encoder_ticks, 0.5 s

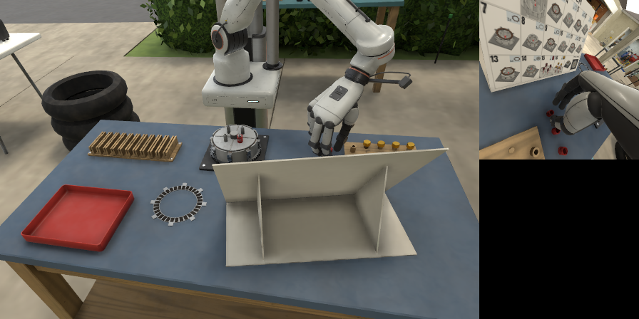R joints -51 35 84 -64 85 88, 551 397 58, 0 -1 -100, 70 -71 0, 25, tips 21 43 177, 33 90 178, 9 90 178, -14 57 94, -30 55 85. Torso joints 475. Base. Camera 1305 315 636, -75 -19 -64, -19 98 -7
1464,2441,3009,1323,3010,3054,25,21,43,177,33,90,178,9,90,178,-14,57,94,-30,55,85,475,0,0,2048

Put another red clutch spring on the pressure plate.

1465,2467,3021,1328,2972,3094,25,21,44,177,33,90,178,9,89,178,-14,57,93,-30,56,84,475,0,0,2048
